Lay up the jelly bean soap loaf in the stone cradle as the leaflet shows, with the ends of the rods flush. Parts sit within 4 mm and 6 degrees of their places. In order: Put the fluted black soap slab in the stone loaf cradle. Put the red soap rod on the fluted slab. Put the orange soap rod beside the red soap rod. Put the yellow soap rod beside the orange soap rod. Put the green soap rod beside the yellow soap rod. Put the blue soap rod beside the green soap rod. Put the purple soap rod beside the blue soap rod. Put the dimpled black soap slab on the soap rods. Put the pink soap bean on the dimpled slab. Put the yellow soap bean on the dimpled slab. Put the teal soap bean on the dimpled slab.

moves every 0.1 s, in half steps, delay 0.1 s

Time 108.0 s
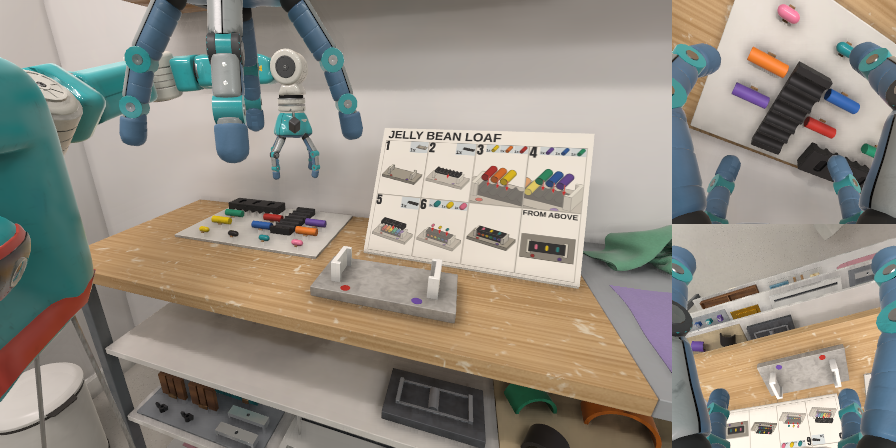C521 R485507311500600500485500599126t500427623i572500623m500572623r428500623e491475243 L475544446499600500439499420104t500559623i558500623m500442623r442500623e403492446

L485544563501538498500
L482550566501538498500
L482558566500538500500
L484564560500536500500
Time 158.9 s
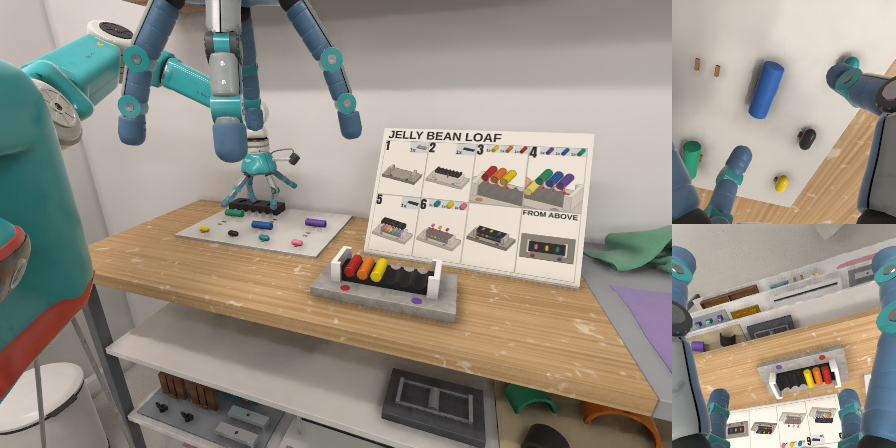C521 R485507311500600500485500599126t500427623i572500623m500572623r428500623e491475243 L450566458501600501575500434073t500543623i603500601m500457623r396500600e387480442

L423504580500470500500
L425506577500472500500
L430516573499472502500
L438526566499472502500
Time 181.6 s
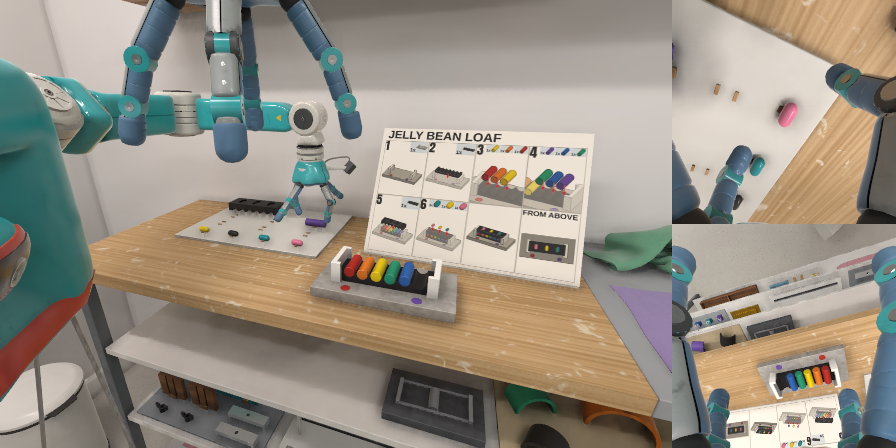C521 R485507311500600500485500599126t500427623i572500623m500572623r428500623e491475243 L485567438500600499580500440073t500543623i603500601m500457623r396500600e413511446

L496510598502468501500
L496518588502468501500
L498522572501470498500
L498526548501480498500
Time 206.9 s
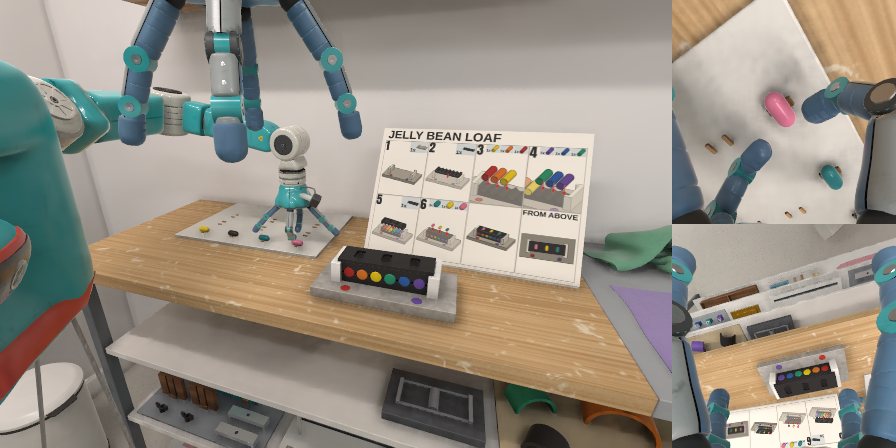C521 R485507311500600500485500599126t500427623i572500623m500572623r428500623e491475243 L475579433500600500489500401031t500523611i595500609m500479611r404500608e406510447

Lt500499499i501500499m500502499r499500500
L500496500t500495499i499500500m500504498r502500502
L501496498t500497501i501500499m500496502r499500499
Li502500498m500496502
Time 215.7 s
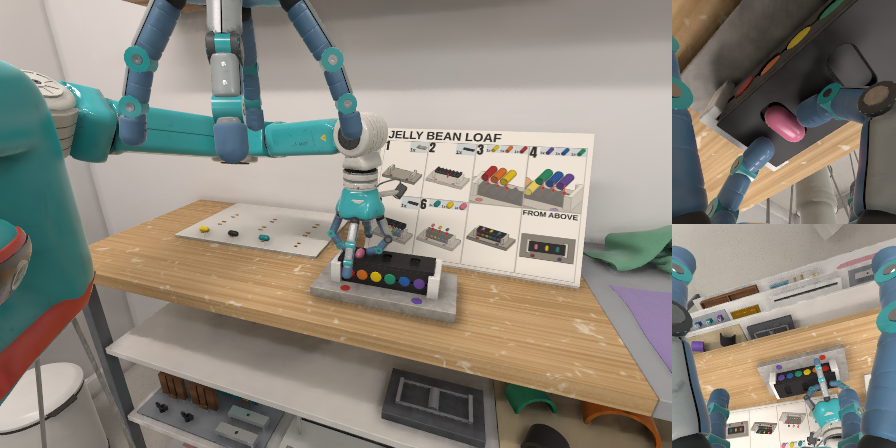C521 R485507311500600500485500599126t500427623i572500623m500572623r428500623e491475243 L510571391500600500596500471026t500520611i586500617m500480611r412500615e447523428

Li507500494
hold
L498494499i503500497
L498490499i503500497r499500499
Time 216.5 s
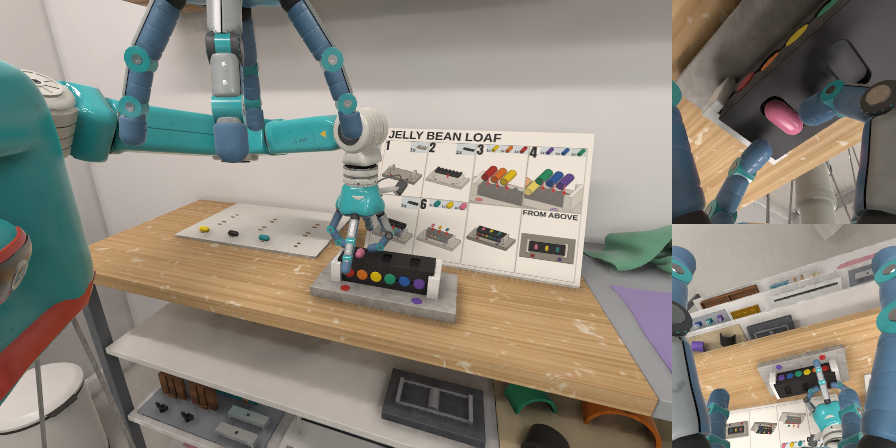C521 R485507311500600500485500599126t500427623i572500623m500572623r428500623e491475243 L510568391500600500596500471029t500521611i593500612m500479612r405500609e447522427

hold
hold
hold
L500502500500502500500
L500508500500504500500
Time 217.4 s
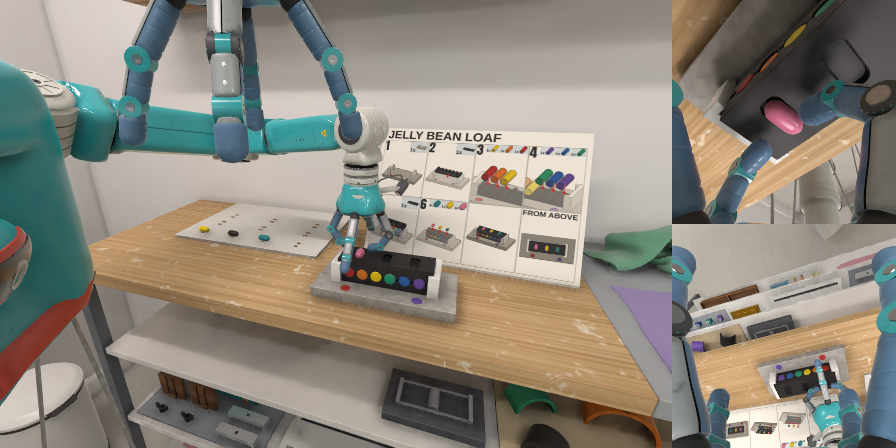C521 R485507311500600500485500599126t500427623i572500623m500572623r428500623e491475243 L510569391500600499595500468029t500521611i592500612m500479612r405500610e447523428

L500504500500502500500
hold
hold
hold
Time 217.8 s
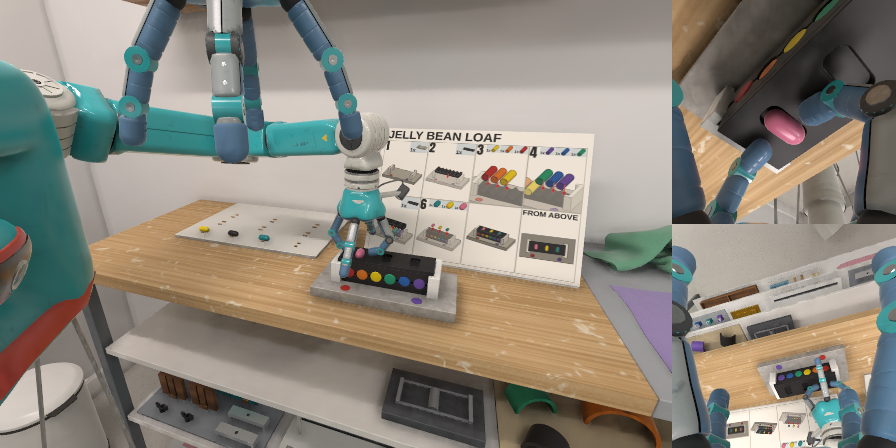C521 R485507311500600500485500599126t500427623i572500623m500572623r428500623e491475243 L510571392500600499594500467029t500521611i592500612m500479612r405500610e447523427

Lt500495500i504500496m500506500
hold
Lt500495500
Lt500496500m500506499
Lt500496500m500506500
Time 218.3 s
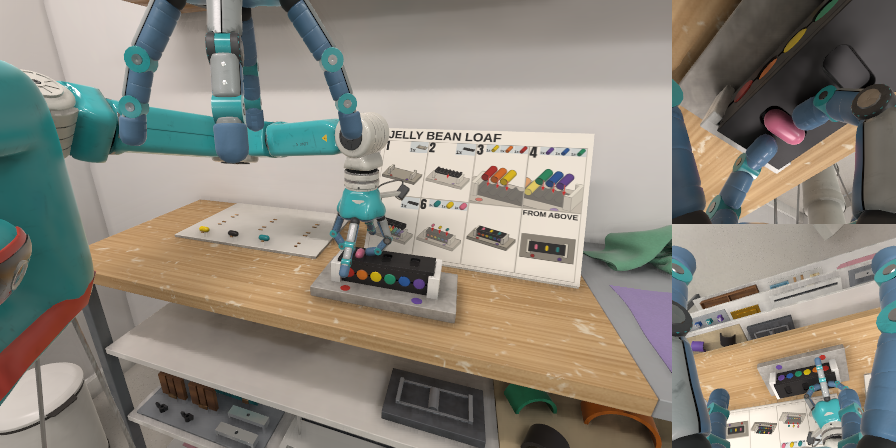C521 R485507311500600500485500599126t500427623i572500623m500572623r428500623e491475243 L510571392500600499594500467018t500516611i592500612m500485612r405500610e447523427

Lt500496500
Lt500496500m500505500
Lt500495500m500506500
Lt500500499m500502499
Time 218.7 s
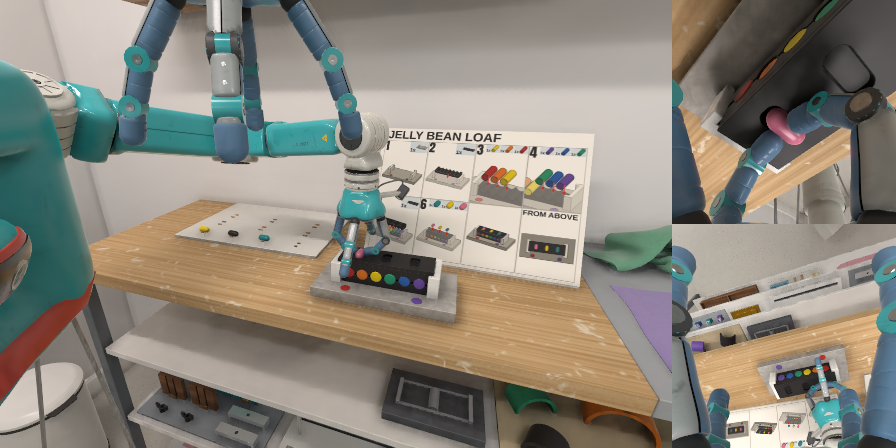C521 R485507311500600500485500599126t500427623i572500623m500572623r428500623e491475243 L510571392500600499594500467010t500512611i592500612m500489612r405500610e447523427

Lt500498497i503500498m500505496r501500500
Lt500498497i501500499r502500501
Lt500496498i499500500m500506496r502500502
Li498500501r501500501
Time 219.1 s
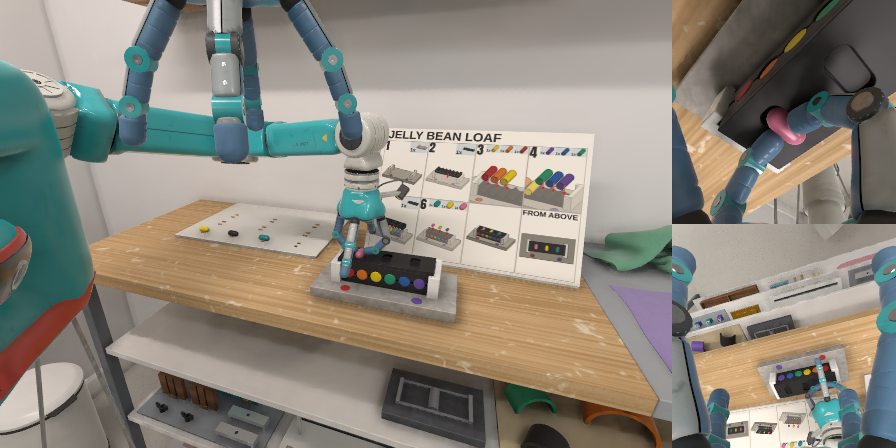C521 R485507311500600500485500599126t500427623i572500623m500572623r428500623e491475243 L510571392500600499594500467009t500512611i593500611m500490612r408500613e447523427

Li496500503
hold
Lt500498499i499500501m500503498
Lt500501500i501500499m500501500
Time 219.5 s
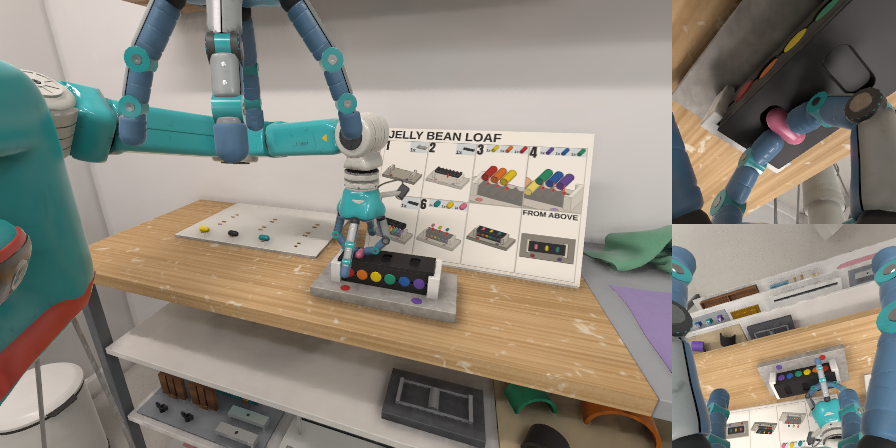C521 R485507311500600500485500599126t500427623i572500623m500572623r428500623e491475243 L510571392500600499594500467009t500512612i589500614m500490612r409500613e447523427

Lt500502500i502500498m500498500
Lt500503500m500497500
Lt500504500m500495500
Lt500508500i502500499m500491500r499500499
Lt500506499i503500498m500491499r497500497
Li504500497m500494499r496500497
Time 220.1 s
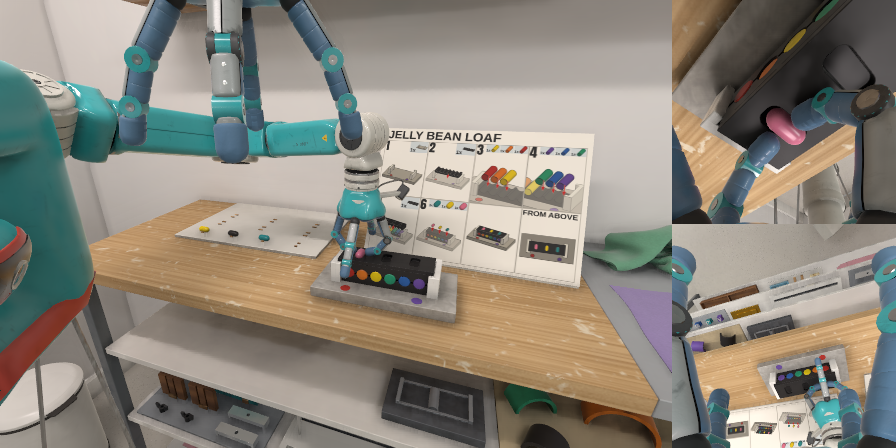C521 R485507311500600500485500599126t500427623i572500623m500572623r428500623e491475243 L510571392500600499594500467016t500516612i591500612m500487612r409500613e447523427

Lr497500497
hold
L497494500r497500497
L497492500i501500499r495500496
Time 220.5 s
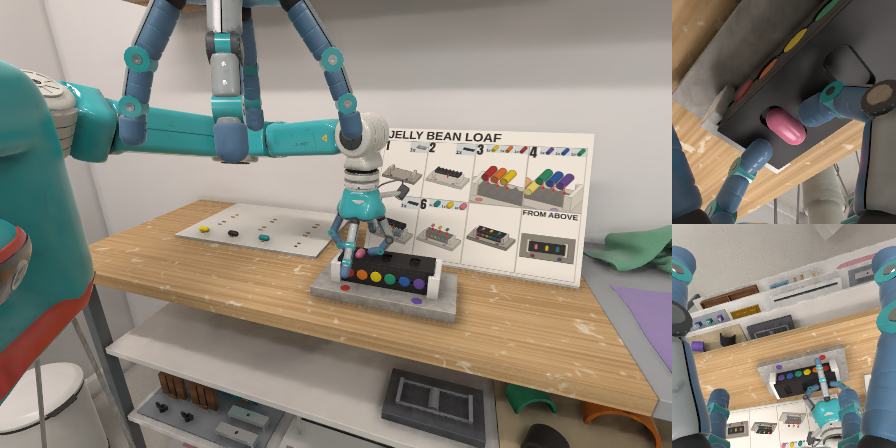C521 R485507311500600500485500599126t500427623i572500623m500572623r428500623e491475243 L510571392500600499594500467028t500521611i595500609m500480611r409500613e447523427

L498488499
L500482500
L499478502
L497478500
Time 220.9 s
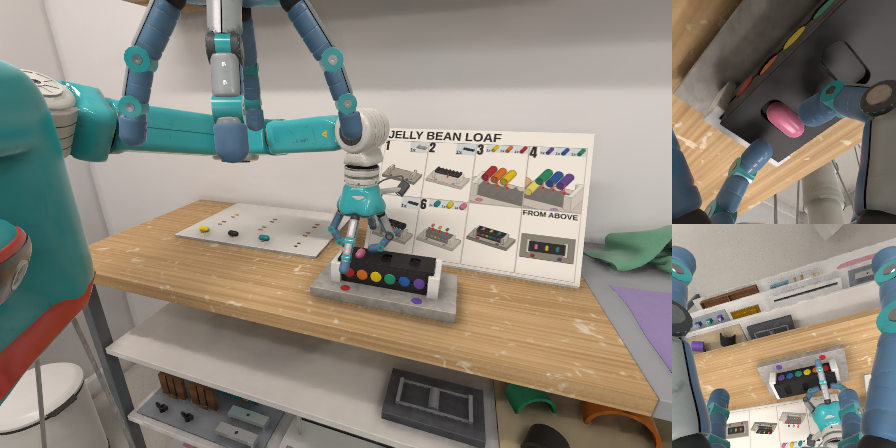C521 R485507311500600500485500599126t500427623i572500623m500572623r428500623e491475243 L510569392500600499594500467028t500521611i596500609m500479611r405500610e448523427

L497482498
hold
hold
hold
L494478501500506500500
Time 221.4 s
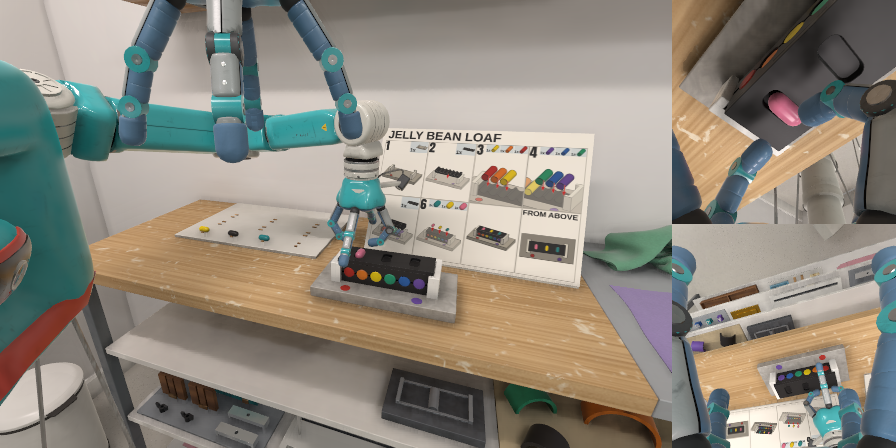C521 R485507311500600500485500599126t500427623i572500623m500572623r428500623e491475243 L510566391500600499594500467028t500521611i596500609m500479611r404500609e448521428

L488460506500512500500
L464460523501520498500
L435472542500530500500
L416488555500532500500
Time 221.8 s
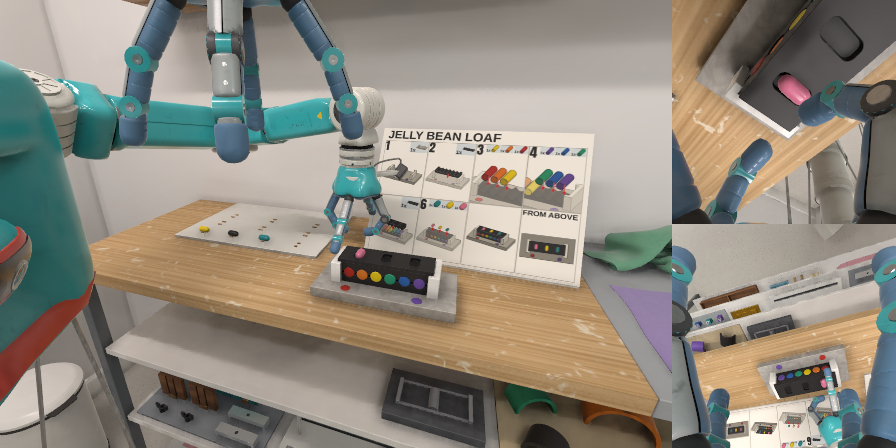C521 R485507311500600500485500599126t500427623i572500623m500572623r428500623e491475243 L506560394500600500591500459028t500521611i596500609m500479611r404500609e445518431

L408498560500530500500
L407506561500532500500
L410510561499534502500
L411512559499536502500
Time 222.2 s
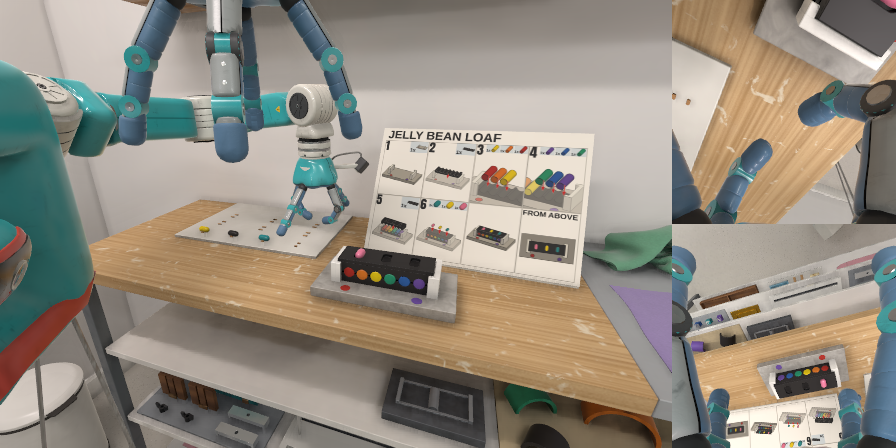C521 R485507311500600500485500599126t500427623i572500623m500572623r428500623e491475243 L487560406501600500578500438028t500521611i596500609m500479611r404500609e425513442

L412512558500536500500
L413510556500536500500
L414508559500538500500
L412508560500538500500
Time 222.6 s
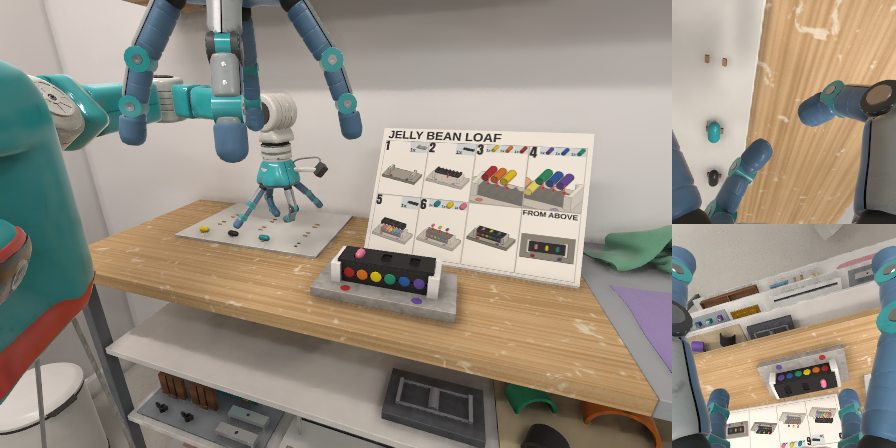C521 R485507311500600500485500599126t500427623i572500623m500572623r428500623e491475243 L468564419500600500558500419028t500521611i596500609m500479611r404500609e402501447

L412508558500538500500
L411508559502538501500
L412508560500536500500
L410510561500536500500
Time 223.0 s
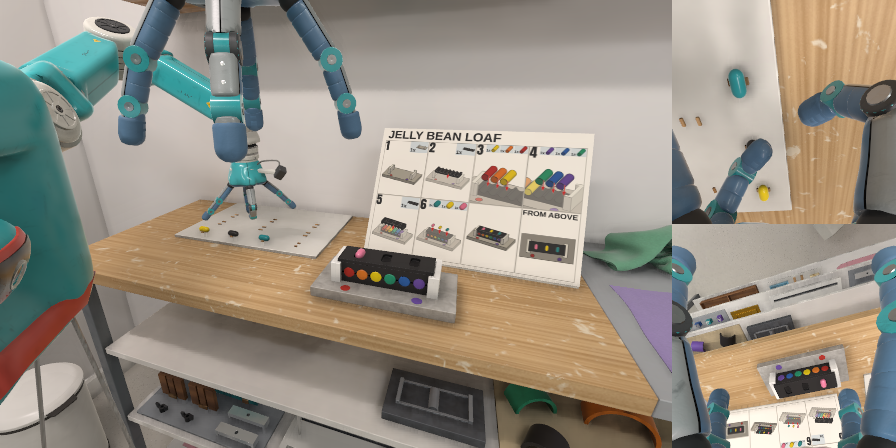C521 R485507311500600500485500599126t500427623i572500623m500572623r428500623e491475243 L449566432500600500533500406028t500521611i596500609m500479611r404500609e386477440

L410512561500534500500
L410512561500532500500
L410512561500528500500
L415520557500528500500
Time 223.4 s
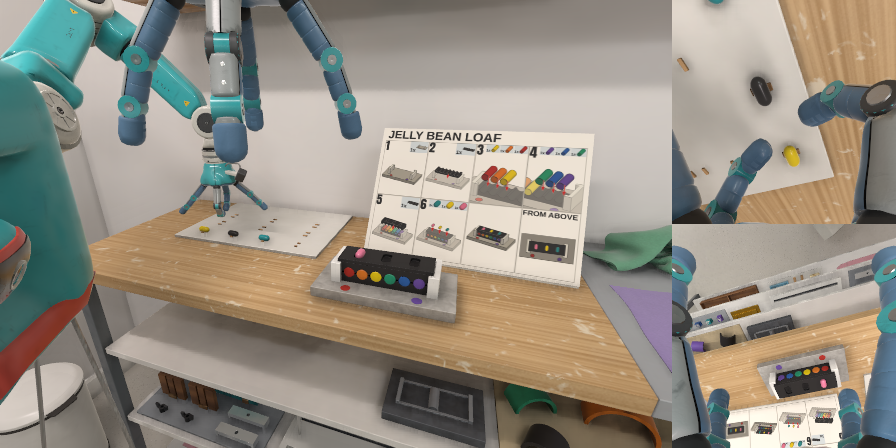C521 R485507311500600500485500599126t500427623i572500623m500572623r428500623e491475243 L431569443500600500511500401028t500521611i596500609m500479611r404500609e380463431

L428530549502530501500
L452538532500522503500
L476536517499510502500
L488520506
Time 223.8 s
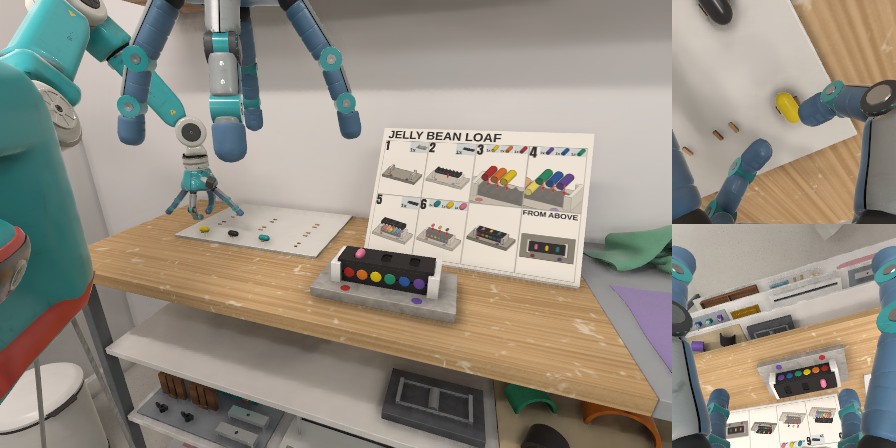C521 R485507311500600500485500599126t500427623i572500623m500572623r428500623e491475243 L414576455500600500489500401028t500521611i596500609m500479611r404500609e377464431

hold
L498498499
hold
hold
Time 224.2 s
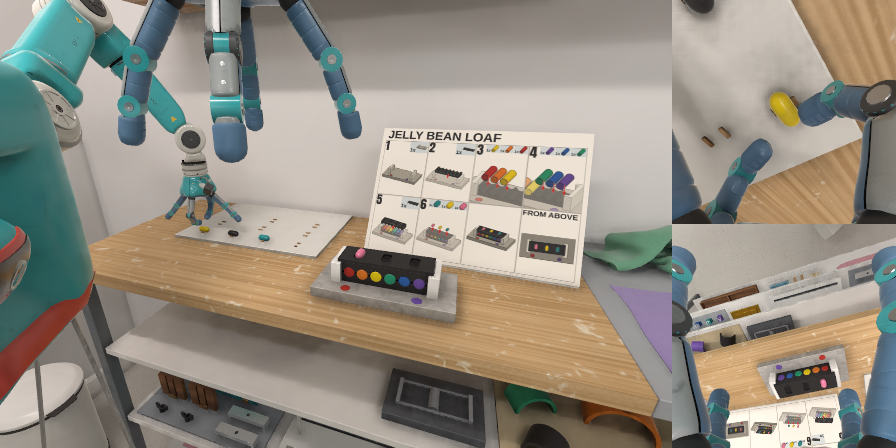C521 R485507311500600500485500599126t500427623i572500623m500572623r428500623e491475243 L412579456500600500488499401028t500521611i596500609m500479611r404500609e378466432

L498504499500502500500
L497510500500504500500
L497512500500504500500
L497512500501504498500
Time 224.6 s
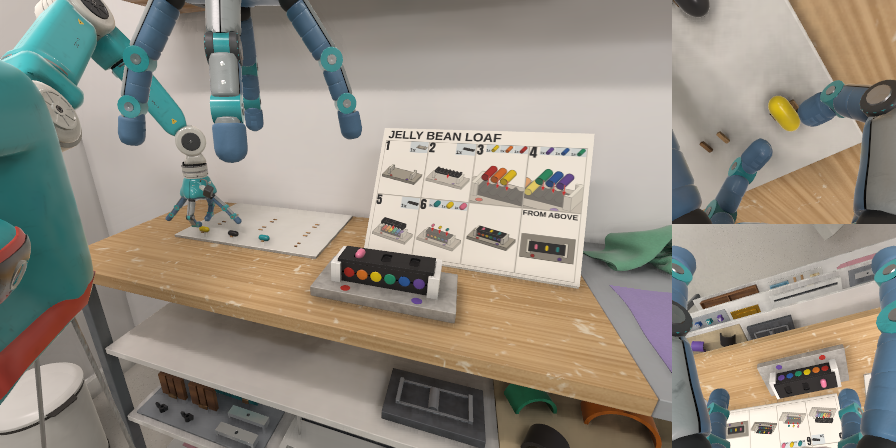C521 R485507311500600500485500599126t500427623i572500623m500572623r428500623e491475243 L412580456500600499487499401028t500521611i596500609m500479611r404500609e378467433

L496512499
L498510499500500500500
L500506500
hold
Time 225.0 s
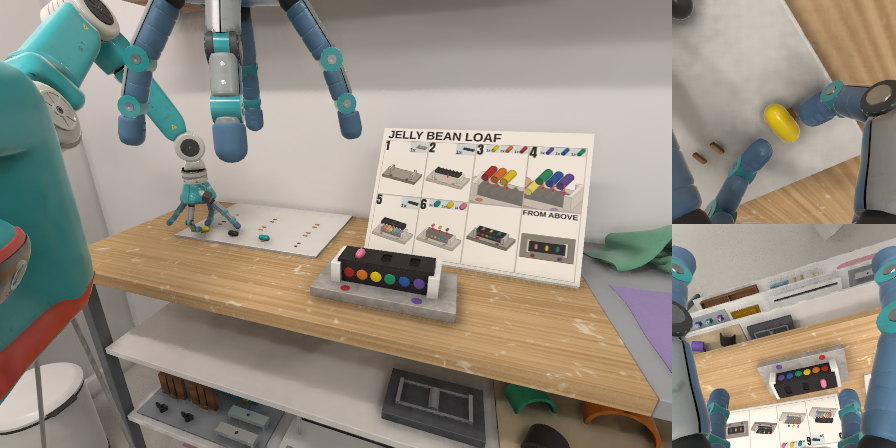C521 R485507311500600500485500599126t500427623i572500623m500572623r428500623e491475243 L412584456500600500485500401028t500521611i596500609m500479611r404500609e379469435

hold
hold
Lt500495500m500505500
hold
